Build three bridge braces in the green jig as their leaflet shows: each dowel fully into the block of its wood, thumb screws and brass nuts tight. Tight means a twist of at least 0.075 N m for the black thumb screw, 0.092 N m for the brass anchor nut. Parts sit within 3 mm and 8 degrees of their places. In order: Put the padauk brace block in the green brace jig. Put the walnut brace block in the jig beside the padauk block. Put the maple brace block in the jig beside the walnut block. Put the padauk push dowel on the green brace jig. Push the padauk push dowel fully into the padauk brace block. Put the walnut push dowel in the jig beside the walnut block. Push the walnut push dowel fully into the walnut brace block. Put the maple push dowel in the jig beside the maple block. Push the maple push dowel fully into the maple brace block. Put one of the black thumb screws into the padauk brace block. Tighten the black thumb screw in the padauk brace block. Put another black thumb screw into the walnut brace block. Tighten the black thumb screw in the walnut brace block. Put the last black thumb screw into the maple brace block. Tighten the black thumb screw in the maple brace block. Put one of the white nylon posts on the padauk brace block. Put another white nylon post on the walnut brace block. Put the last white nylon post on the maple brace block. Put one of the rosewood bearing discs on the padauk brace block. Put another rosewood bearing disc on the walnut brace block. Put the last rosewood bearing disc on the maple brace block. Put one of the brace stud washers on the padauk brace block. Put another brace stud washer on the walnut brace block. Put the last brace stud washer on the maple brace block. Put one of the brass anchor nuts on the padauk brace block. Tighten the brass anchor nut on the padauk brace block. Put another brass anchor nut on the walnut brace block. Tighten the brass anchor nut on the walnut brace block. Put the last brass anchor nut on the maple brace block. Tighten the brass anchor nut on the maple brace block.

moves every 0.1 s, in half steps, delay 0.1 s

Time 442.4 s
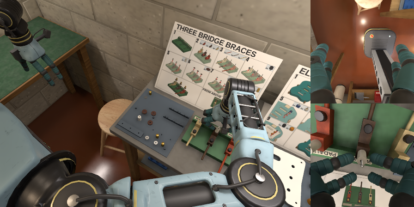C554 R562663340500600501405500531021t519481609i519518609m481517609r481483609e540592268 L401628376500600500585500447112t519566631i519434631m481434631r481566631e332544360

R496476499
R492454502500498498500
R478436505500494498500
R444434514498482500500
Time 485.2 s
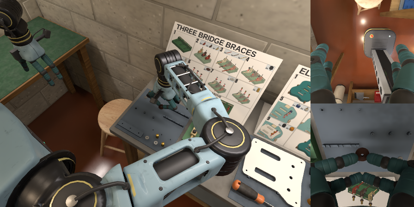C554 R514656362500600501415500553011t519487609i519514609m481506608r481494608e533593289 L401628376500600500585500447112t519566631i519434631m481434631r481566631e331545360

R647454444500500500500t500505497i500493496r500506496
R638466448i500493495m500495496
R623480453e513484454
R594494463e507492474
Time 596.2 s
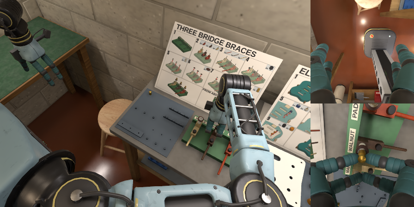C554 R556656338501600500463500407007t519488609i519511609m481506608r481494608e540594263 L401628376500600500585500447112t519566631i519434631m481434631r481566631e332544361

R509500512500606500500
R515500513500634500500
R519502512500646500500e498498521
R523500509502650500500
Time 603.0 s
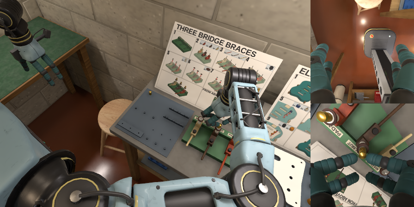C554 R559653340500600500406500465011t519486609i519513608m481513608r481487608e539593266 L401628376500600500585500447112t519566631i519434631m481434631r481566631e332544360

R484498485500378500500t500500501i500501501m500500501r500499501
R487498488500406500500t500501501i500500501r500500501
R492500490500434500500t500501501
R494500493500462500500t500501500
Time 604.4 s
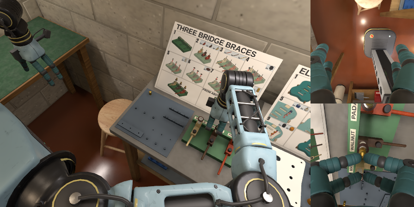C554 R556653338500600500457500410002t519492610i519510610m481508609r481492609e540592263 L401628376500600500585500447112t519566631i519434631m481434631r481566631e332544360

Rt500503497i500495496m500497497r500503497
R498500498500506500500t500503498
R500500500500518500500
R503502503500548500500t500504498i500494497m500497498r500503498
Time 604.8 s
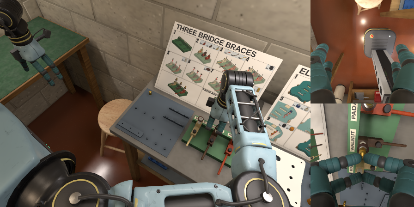C554 R556653338500600500457500410002t519492609i519509609m481507608r481494608e540593263 L401628376500600500585500447112t519566631i519434631m481434631r481566631e332544360

R508502509500588500500
R513502512500620500500i500493496m500496497r500504497
R517502511500640500500t500505497m500495497r500505497e498500519
R520502508500646500500
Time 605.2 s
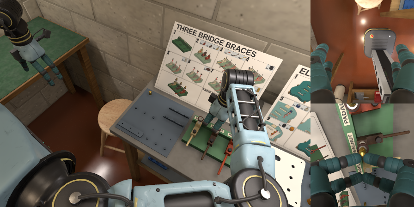C554 R557653339500600500425500434002t519492609i519509609m481506608r481494608e540593265 L401628376500600500585500447112t519566631i519434631m481434631r481566631e332544360

R523502503500650500500
R522502497500650500500
R521502493500650500500
R520502488500650500500
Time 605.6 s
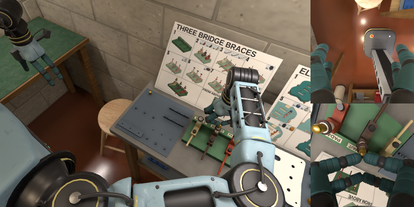C554 R561653341500600499401500511001t519492609i519509609m481506608r481494608e539593267 L401628376500600500585500447112t519566631i519434631m481434631r481566631e332544360

R519502484500650498500e501498494
R516502480500652498500
R511502477500652500500
R507502474500650500500
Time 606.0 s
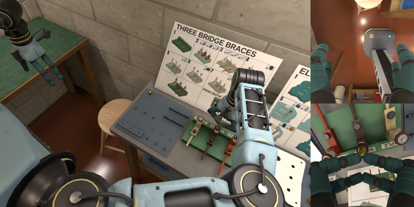C554 R564653339500600499442501582001t519492609i519509609m481506608r481494608e540594266 L401628376500600500585500447112t519566631i519434631m481434631r481566631e332544360

R502502473500650500500
R496502474500650500500
R491502475500650500500e501498475
R487502478500650500500e502494479
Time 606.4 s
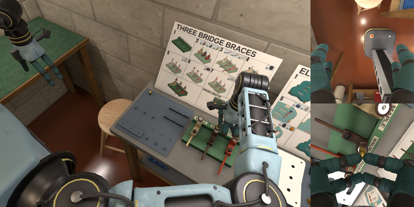C554 R565653335499600500523501597001t519492609i519509609m481506608r481494608e540594263 L401628376500600500585500447112t519566631i519434631m481434631r481566631e332545360

R484502481500650500500
R480502484500652500500
R477502489498652500500
R476502493498650500500
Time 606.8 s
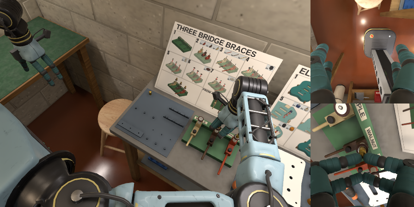C554 R562653332499600501588500547001t519492609i519509609m481506608r481494608e540593259 L401628376500600500585500447112t519566631i519434631m481434631r481566631e332544360

R475502499498650500500
R476502503500644500500
R479502507500634500500e501498504
R483502508500610500500e500500508
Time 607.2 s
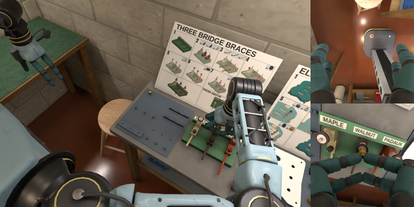C554 R559653332500600501594500466001t519492609i519509609m481506608r481494608e540594257 L401628376500600500585500447112t519566631i519434631m481434631r481566631e332544360

R489502506500580500500e500502510
R493502504500550500500e500504508
R496502501500526500500e501500504
hold
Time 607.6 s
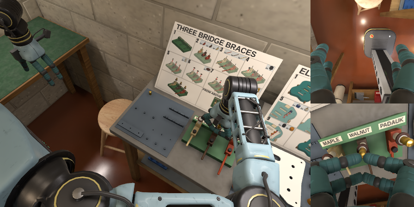C554 R557653333500600501564500423001t519492609i519509609m481506608r481494608e540594258 L401628376500600500585500447112t519566631i519434631m481434631r481566631e332544361

hold
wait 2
R500500498500500500500
hold
hold
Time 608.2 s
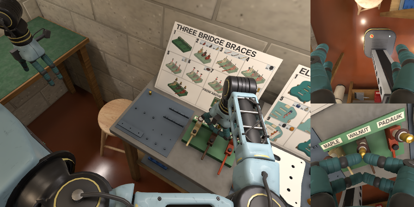C554 R556653333501600501560500420001t519492609i519509609m481506608r481494608e540594258 L401628376500600500585500447112t519566631i519434631m481434631r481566631e332544360

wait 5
Ri500493495m500496497r500504497
Rt500502499i500496498m500498499r500502499
Rt500499500i500501500m500501500r500499500
Rt500497500i500503500m500502500r500498500
Rt500496500i500505500m500504500r500496500
Ri500504500
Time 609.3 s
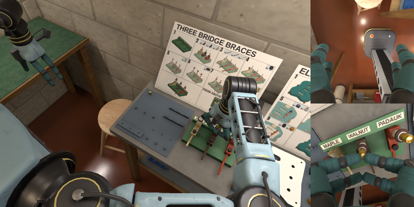C554 R557653333501600501560500420004t519490609i519511609m481508608r481493608e540594258 L401628376500600500585500447112t519566631i519434631m481434631r481566631e332544360

Ri500501500m500503500r500496500
Rm500503500
hold
R500498498500494500500m500501501r500499501
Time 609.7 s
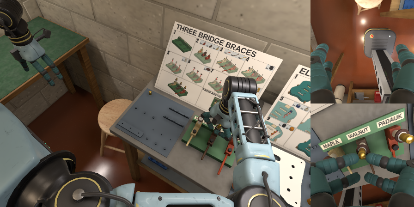C554 R557653333500600501560500420009t519488609i519513609m481511608r481489608e540594258 L401628376500600500585500447112t519566631i519434631m481434631r481566631e332544360

R499500496500482500500m500501501r500499501
R503500493500450500500
R510500490500408500500
R516500488500376500500
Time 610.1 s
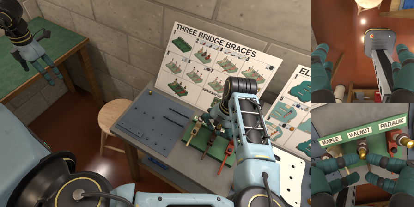C554 R557653332500600501573500431009t519488609i519513609m481512609r481488609e540594257 L401628376500600500585500447112t519566631i519434631m481434631r481566631e332544360

R520498489500360500500
R521498493500354500500
R522498499500352500500e501498512
R521500504500350500500e502492520
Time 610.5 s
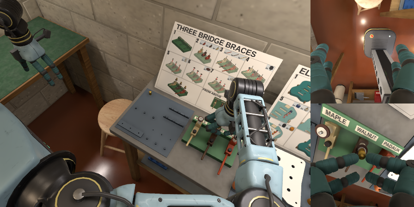C554 R560653331499600501600501502009t519488609i519513609m481513609r481488609e540594257 L401628376500600500585500447112t519566631i519434631m481434631r481566631e332544360

R521500510500350500500
R517498515500350498500
R514498517500350498500
R508498519500350500500
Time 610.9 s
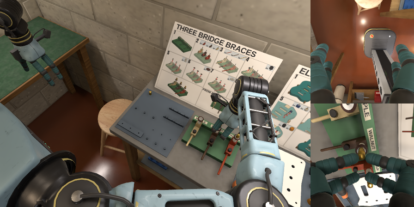C554 R564653333499600500564501576009t519488609i519513609m481513609r481488609e540593260 L401628376500600500585500447112t519566631i519434631m481434631r481566631e332544360

R504498520500350500500
R498498521500352500500
R494498522502352500500e499496525
R490498521502352500500
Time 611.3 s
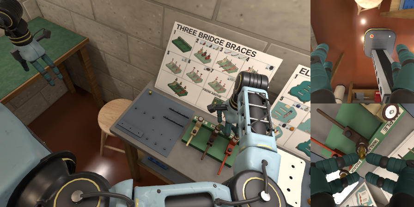C554 R565653336499600499485501599009t519488609i519513609m481513609r481488609e540594264 L401628376500600500585500447112t519566631i519434631m481434631r481566631e332544360

R486498519502350500500
R483498514500350498500
R478498511500350498500
R475498507500350500500
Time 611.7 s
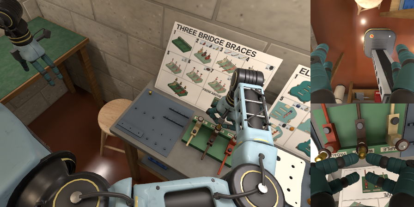C554 R563653340500600499416500555009t519488609i519513609m481513609r481488609e539594267 L401628376500600500585500447112t519566631i519434631m481434631r481566631e332544360

R474498504500350500500e500496502
R475498497500350500500e501494496
R476498493500352500500e502492489
R479500488500358500500e501496487
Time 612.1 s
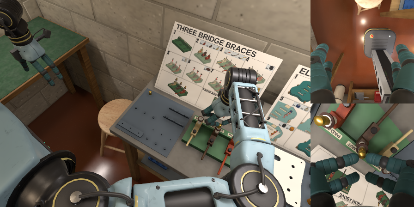C554 R559653340501600500404500473009t519488609i519513609m481513609r481488609e539593267 L401628376500600500585500447112t519566631i519434631m481434631r481566631e332544360

R483500485500370500500e503494485
R487498486500394500500e501498485
R491498488500424500500e500502490
R494498491500454502500e500498492
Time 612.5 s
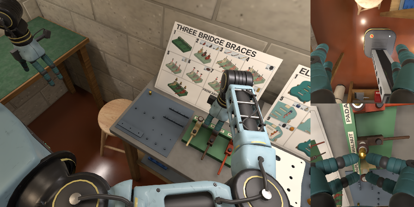C554 R556653339501600500444501417009t519488609i519513609m481513609r481488609e540592264 L401628376500600500585500447112t519566631i519434631m481434631r481566631e332545360

R497500495500476500500e500500500
hold
hold
hold
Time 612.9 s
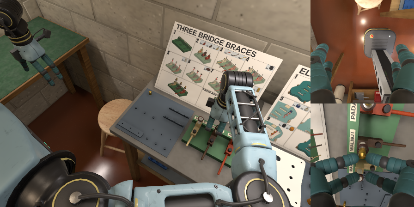C554 R556653338501600500457500410009t519488609i519513609m481513609r481488609e540592263 L401628376500600500585500447112t519566631i519434631m481434631r481566631e332544360

hold
Rt500505500i500495500m500495500r500505500
hold
Rt500505500i500495500m500495500r500505500
Rt500499500i500501500m500495500r500505500
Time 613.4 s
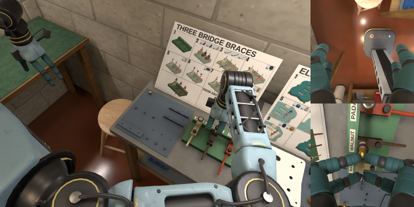C554 R556653338501600500457500410002t519491609i519510609m481509609r481491609e540592263 L401628376500600500585500447112t519566631i519434631m481434631r481566631e332544360

Rt500501499i500498499m500499499r500501499
Rt500503498i500495497m500497497r500503497
Rt500505497i500493496m500495495r500505495
hold
R500500498500502502500i500492495m500495496r500505496
R500500500500512502500t500505497m500495497
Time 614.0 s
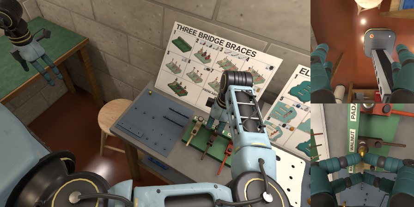C554 R556653338501600500457500410002t519491609i519509609m481506608r481494608e540592263 L401628376500600500585500447112t519566631i519434631m481434631r481566631e332544360

R503502503500532500500r500505497
R506502507500572500500
R511502512500608500500
R517502511500634500500
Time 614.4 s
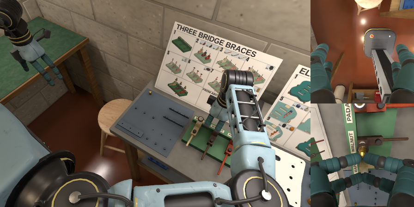C554 R557653339500600500437500422002t519491609i519509609m481506608r481494608e540593264 L401628376500600500585500447112t519566631i519434631m481434631r481566631e332544360

R521502510500646500500e498500519
R521502504500650500500
R522502499500650500500
R523502495500650500500
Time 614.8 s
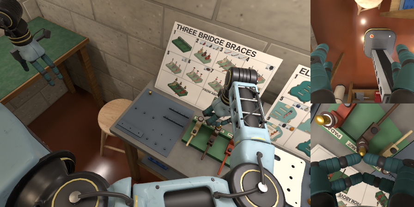C554 R560653341500600499400500492002t519491609i519509609m481506608r481494608e539593267 L401628376500600500585500447112t519566631i519434631m481434631r481566631e332544360

R520502489500650498500
R519502486500650498500
R516502480500650498500e502496489
R512502479502652500500
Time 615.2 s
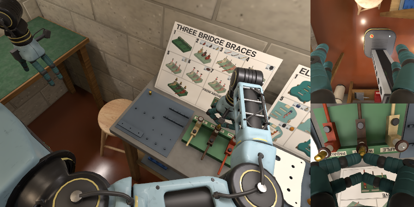C554 R563653339500600499428501569002t519491609i519509609m481506608r481494608e539594267 L401628376500600500585500447112t519566631i519434631m481434631r481566631e332544360

R507502476502652500500
R503502475500652500500
R498502474500650500500
R495502475500650500500
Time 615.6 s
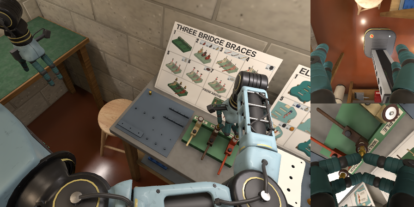C554 R565653336500600500504500600001t519491609i519509609m481506608r481494608e540594264 L401628376500600500585500447112t519566631i519434631m481434631r481566631e332545360

R491502475500650500500
R485502479500650500500e502494479
R482502481500652500500
R479502488500652500500
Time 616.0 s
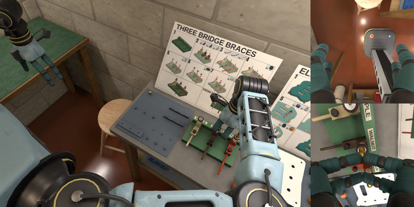C554 R563653332500600500578500563001t519491609i519509609m481506608r481494608e540594260 L401628376500600500585500447112t519566631i519434631m481434631r481566631e332545360

R476502493500652500500
R475502497500650500500
R476502501500648500500
R478502505498638500500
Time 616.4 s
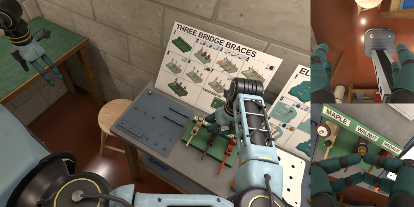C554 R559653331500600501599500483001t519491609i519509609m481506608r481494608e540594257 L401628376500600500585500447112t519566631i519434631m481434631r481566631e332544360

R481502508500622502500
R487502507500592502500e500502510
R491502504500564500500e500500510
R494502501498536500500e501494504
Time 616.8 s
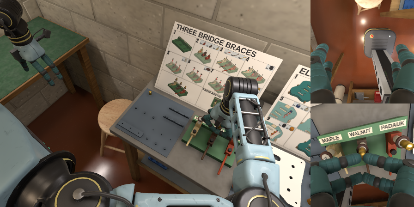C554 R557653333500600501569501427001t519491609i519509609m481506608r481494608e540595257 L401628376500600500585500447112t519566631i519434631m481434631r481566631e332544360

R496502501
hold
hold
hold
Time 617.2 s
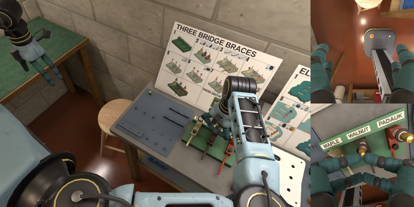C554 R556653333500600500560500420001t519491609i519509609m481506608r481494608e540594258 L401628376500600500585500447112t519566631i519434631m481434631r481566631e332545360

R500500498
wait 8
Rt500504498i500495497m500497498r500503498
Rt500501499i500499499m500499499r500501499
Rt500498500i500502500m500502500r500498500
Rt500496500i500504500m500504500r500496500
Rt500496500
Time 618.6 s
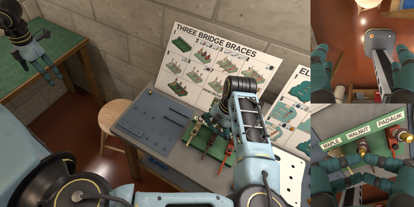C554 R556653333500600500560500420002t519491609i519509609m481507608r481493608e540594258 L401628376500600500585500447112t519566631i519434631m481434631r481566631e332545360

Ri500502500m500503500r500496500
R498496498m500503500
Rm500502501r500498501
R500498498500496500500m500502501r500498501
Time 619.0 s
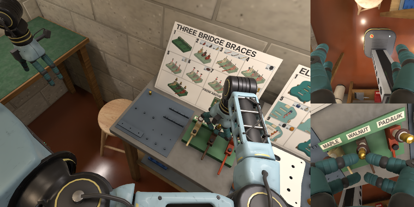C554 R556653333500600500560500420009t519487609i519512609m481511608r481489608e540594258 L401628376500600500585500447112t519566631i519434631m481434631r481566631e331545360

R500500498502486500500
R503502495502464500500
R508502490500426500500
R514500489500390500500
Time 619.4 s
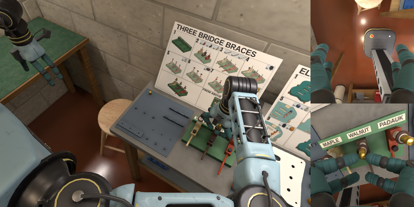C554 R557653333500600500566500425009t519487609i519512609m481512609r481488609e540594258 L401628376500600500585500447112t519566631i519434631m481434631r481566631e331545360

R518500490500366500500
R521498491500356500500
R522498497500352500500e500498508
R521498502500350500500e501494514
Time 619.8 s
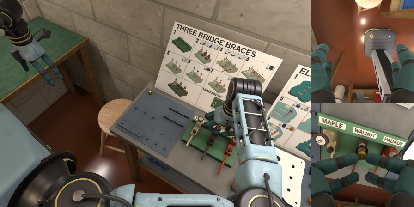C554 R560654331500600500599501483009t519487609i519512609m481512609r481487609e540594257 L401628376500600500585500447112t519566631i519434631m481434631r481566631e331545360

R520498508500350500500
R519500510500350500500
R516498515500350500500
R510498518500350500500
